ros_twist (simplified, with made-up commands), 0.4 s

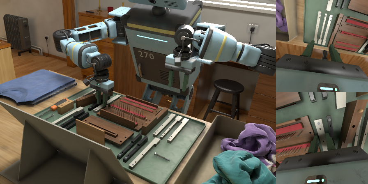R 409 -115 38, -1 0 -100, 0 -100 0, 25. L 362 241 214, 0 0 -100, 0 -100 0, 50. Base. Camera 1267 585 649, -77 -45 -44, -53 85 5

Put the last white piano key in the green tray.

right_twist: {linear: {x: 0.003, y: -0.002, z: 0.262}, angular: {x: -0.02, y: 0.00, z: 0.00}}
right_gripper: {position: 0.029}
left_twist: {linear: {x: 0.000, y: 0.000, z: 0.000}, angular: {x: 0.00, y: 0.00, z: 0.00}}
left_gripper: {position: 0.050}
cmd_vel: {linear: {x: 0.000, y: 0.000}, angular: {z: 0.000}}
